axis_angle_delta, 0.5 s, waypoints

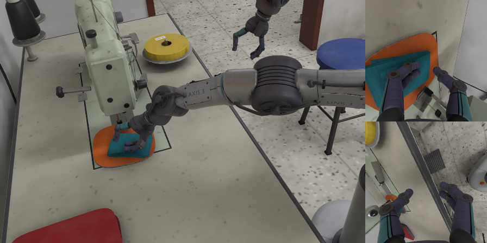R 416 -23 112, 39 16 -91, -84 -35 -42, 39, tips 0 -25 96, 8 25 97, -8 25 97. L 575 329 34, 68 30 -67, 61 26 74, 18, tips 0 16 96, 8 -13 96, -8 -13 96. Camera 109 777 594, 42 -64 -64, -87 -48 -10

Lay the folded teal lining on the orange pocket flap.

right position: 0.0 0.0 0.0; gripper: 4.0; thumb: 0.0 0.0 0.0; index: 0.0 0.0 0.0; middle: 0.0 0.0 0.0
left position: -1.8 -1.0 2.2; rotation: -0.33 0.66 0.68 2.1; gripper: 2.5; thumb: 0.0 0.0 0.0; index: 0.0 -0.6 0.1; middle: 0.0 -0.6 0.1
